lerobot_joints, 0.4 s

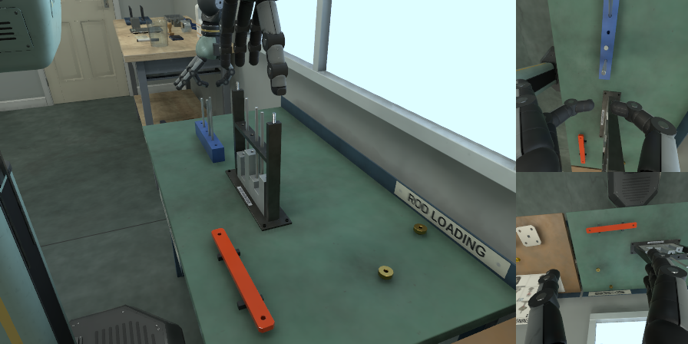R joints 160 62 -144 126 -84 29 51, 395 -365 441, 0 0 -100, 0 100 0, 126, tips 0 -75 145, 23 74 147, 0 74 147, -23 74 147. L joints 111 40 -127 111 -64 10 -23, 476 229 238, -7 0 -100, 100 0 -7, 21, tips 0 20 129, 23 -101 131, 0 -18 130, -23 -102 129. Torso joints 856. Base. Camera 213 -847 570, 31 81 -49, 93 -36 -1
{"right_j1.pos": 160.3, "right_j2.pos": 61.7, "right_j3.pos": -143.7, "right_j4.pos": 126.3, "right_j5.pos": -84.2, "right_j6.pos": 29.2, "right_j7.pos": 51.5, "right_grip.pos": 100, "right_thumb_x.pos": 0.0, "right_thumb_y.pos": -75.3, "right_thumb_z.pos": 145.1, "right_index_x.pos": 23.0, "right_index_y.pos": 73.7, "right_index_z.pos": 146.7, "right_middle_x.pos": 0.0, "right_middle_y.pos": 73.7, "right_middle_z.pos": 146.7, "right_ring_x.pos": -23.0, "right_ring_y.pos": 73.7, "right_ring_z.pos": 146.7, "left_j1.pos": 110.7, "left_j2.pos": 39.5, "left_j3.pos": -127.1, "left_j4.pos": 110.7, "left_j5.pos": -63.9, "left_j6.pos": 10.4, "left_j7.pos": -22.8, "left_grip.pos": 16, "left_thumb_x.pos": 0.0, "left_thumb_y.pos": 20.2, "left_thumb_z.pos": 128.7, "left_index_x.pos": 23.0, "left_index_y.pos": -100.8, "left_index_z.pos": 130.8, "left_middle_x.pos": 0.0, "left_middle_y.pos": -18.1, "left_middle_z.pos": 130.4, "left_ring_x.pos": -23.0, "left_ring_y.pos": -102.5, "left_ring_z.pos": 129.4, "t1.pos": 855.7, "forward.pos": 0.0, "left.pos": 0.0, "turn_left.pos": 0.0}

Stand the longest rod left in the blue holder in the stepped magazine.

{"right_j1.pos": 160.1, "right_j2.pos": 61.8, "right_j3.pos": -143.8, "right_j4.pos": 126.3, "right_j5.pos": -84.0, "right_j6.pos": 29.0, "right_j7.pos": 51.5, "right_grip.pos": 100, "right_thumb_x.pos": 0.0, "right_thumb_y.pos": -75.3, "right_thumb_z.pos": 145.1, "right_index_x.pos": 23.0, "right_index_y.pos": 73.6, "right_index_z.pos": 146.8, "right_middle_x.pos": 0.0, "right_middle_y.pos": 73.6, "right_middle_z.pos": 146.8, "right_ring_x.pos": -23.0, "right_ring_y.pos": 73.6, "right_ring_z.pos": 146.8, "left_j1.pos": 102.6, "left_j2.pos": 44.4, "left_j3.pos": -125.4, "left_j4.pos": 108.1, "left_j5.pos": -63.8, "left_j6.pos": 4.0, "left_j7.pos": -29.2, "left_grip.pos": 16, "left_thumb_x.pos": 0.0, "left_thumb_y.pos": 20.3, "left_thumb_z.pos": 128.8, "left_index_x.pos": 23.0, "left_index_y.pos": -102.8, "left_index_z.pos": 129.2, "left_middle_x.pos": 0.0, "left_middle_y.pos": -18.8, "left_middle_z.pos": 130.4, "left_ring_x.pos": -23.0, "left_ring_y.pos": -102.5, "left_ring_z.pos": 129.5, "t1.pos": 857.2, "forward.pos": 0.0, "left.pos": 0.0, "turn_left.pos": 0.0}
